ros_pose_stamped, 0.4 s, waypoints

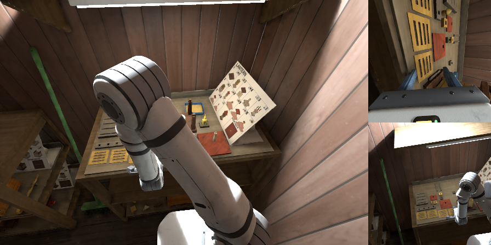R 429 236 58, 80 3 -60, 60 2 80, 68. Head -6 46. Camera 4 142 722, 69 -7 -72, -10 -100 0
pose: {position: {x: 0.4287, y: 0.2361, z: 0.0585}, orientation: {x: 0.619, y: 0.644, z: 0.325, w: 0.310}}
gripper: {position: 0.0680}
head: {pan: -0.097, tilt: 0.809}

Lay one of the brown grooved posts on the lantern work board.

pose: {position: {x: 0.4187, y: 0.2359, z: 0.0819}, orientation: {x: 0.633, y: 0.661, z: 0.289, w: 0.279}}
head: {pan: -0.097, tilt: 0.808}
